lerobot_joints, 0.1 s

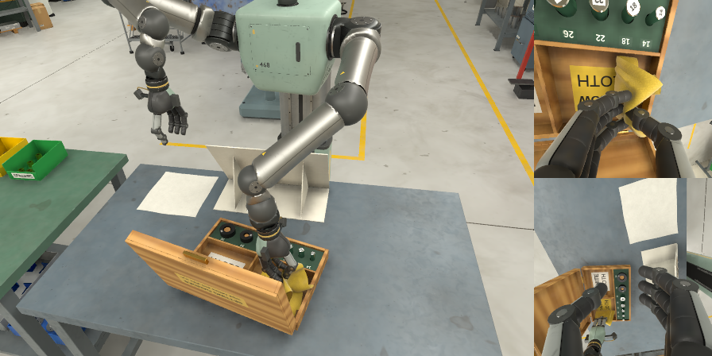R joints 133 45 -122 121 -75 25 -19, 456 -239 385, 0 0 -100, -100 0 0, 44, tips 0 -32 145, 23 31 147, 0 30 147, -23 31 147. L joints 85 11 -119 62 -69 1 52, 614 165 94, 3 20 -98, 4 98 20, 0, tips 0 12 144, 23 3 144, 0 -6 148, -23 4 145. Torso joints 909. Base. Camera 1201 422 919, -72 -34 -61, -38 92 -7
{"right_j1.pos": 133.3, "right_j2.pos": 44.9, "right_j3.pos": -122.4, "right_j4.pos": 121.2, "right_j5.pos": -75.2, "right_j6.pos": 24.9, "right_j7.pos": -19.0, "right_grip.pos": 35, "right_thumb_x.pos": 0.0, "right_thumb_y.pos": -32.0, "right_thumb_z.pos": 145.2, "right_index_x.pos": 23.0, "right_index_y.pos": 30.7, "right_index_z.pos": 147.0, "right_middle_x.pos": 0.0, "right_middle_y.pos": 30.1, "right_middle_z.pos": 146.9, "right_ring_x.pos": -23.0, "right_ring_y.pos": 30.8, "right_ring_z.pos": 146.8, "left_j1.pos": 85.3, "left_j2.pos": 10.6, "left_j3.pos": -119.5, "left_j4.pos": 62.0, "left_j5.pos": -69.0, "left_j6.pos": 1.2, "left_j7.pos": 51.9, "left_grip.pos": 0, "left_thumb_x.pos": 0.0, "left_thumb_y.pos": 11.6, "left_thumb_z.pos": 144.4, "left_index_x.pos": 23.0, "left_index_y.pos": 2.7, "left_index_z.pos": 144.5, "left_middle_x.pos": 0.0, "left_middle_y.pos": -5.7, "left_middle_z.pos": 148.0, "left_ring_x.pos": -23.0, "left_ring_y.pos": 4.1, "left_ring_z.pos": 144.6, "t1.pos": 909.1, "forward.pos": 0.0, "left.pos": 0.0, "turn_left.pos": 0.0}

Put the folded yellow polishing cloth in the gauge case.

{"right_j1.pos": 133.3, "right_j2.pos": 44.9, "right_j3.pos": -122.5, "right_j4.pos": 121.2, "right_j5.pos": -75.2, "right_j6.pos": 24.9, "right_j7.pos": -19.0, "right_grip.pos": 35, "right_thumb_x.pos": 0.0, "right_thumb_y.pos": -31.4, "right_thumb_z.pos": 145.1, "right_index_x.pos": 23.0, "right_index_y.pos": 30.9, "right_index_z.pos": 147.0, "right_middle_x.pos": 0.0, "right_middle_y.pos": 30.1, "right_middle_z.pos": 146.9, "right_ring_x.pos": -23.0, "right_ring_y.pos": 31.0, "right_ring_z.pos": 146.8, "left_j1.pos": 83.8, "left_j2.pos": 6.6, "left_j3.pos": -120.5, "left_j4.pos": 57.9, "left_j5.pos": -70.0, "left_j6.pos": 0.8, "left_j7.pos": 52.5, "left_grip.pos": 0, "left_thumb_x.pos": 0.0, "left_thumb_y.pos": 5.1, "left_thumb_z.pos": 141.7, "left_index_x.pos": 23.0, "left_index_y.pos": 3.0, "left_index_z.pos": 144.3, "left_middle_x.pos": 0.0, "left_middle_y.pos": 2.6, "left_middle_z.pos": 144.8, "left_ring_x.pos": -23.0, "left_ring_y.pos": 3.9, "left_ring_z.pos": 144.6, "t1.pos": 909.1, "forward.pos": -0.1, "left.pos": 0.1, "turn_left.pos": 0.0}
